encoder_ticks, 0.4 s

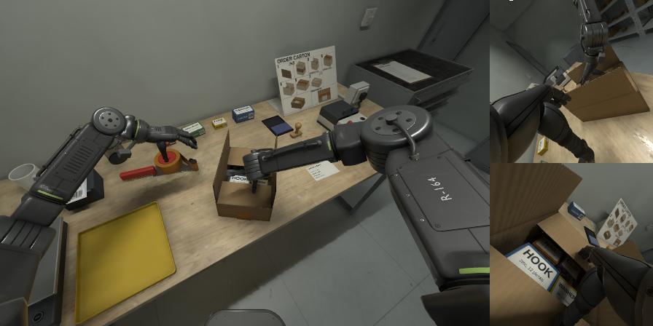R joints 90 13 -125 90 47 -62 106, 559 -39 972, -1 -5 -100, 99 -12 0, 81, tips 13 -31 89, 18 110 90, 4 111 91, -11 111 88, -26 105 69. L joints 43 45 -32 88 94 -70 -47, 559 205 1100, 9 -24 -97, -37 89 -26, 81, tips 13 10 103, 18 -89 104, 3 -90 105, -10 -90 102, -23 -88 86. Torso joints 870. Base. Head 0 49. Camera 133 2 1537, 66 0 -75, 0 -100 0
3076,2202,630,3073,2583,1348,3254,81,13,-31,89,18,110,90,4,111,91,-11,111,88,-26,105,69,2535,2565,1683,3052,3121,1256,1509,81,13,10,103,18,-89,104,3,-90,105,-10,-90,102,-23,-88,86,870,0,0,2048,2048,2601

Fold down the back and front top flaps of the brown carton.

3073,2201,629,3075,2576,1348,3260,81,12,-30,90,18,110,91,3,109,93,-11,111,88,-26,106,69,2630,2458,1577,2865,3158,1244,1359,81,13,10,103,18,-89,105,4,-90,105,-10,-90,103,-24,-88,86,870,0,0,2048,2047,2601
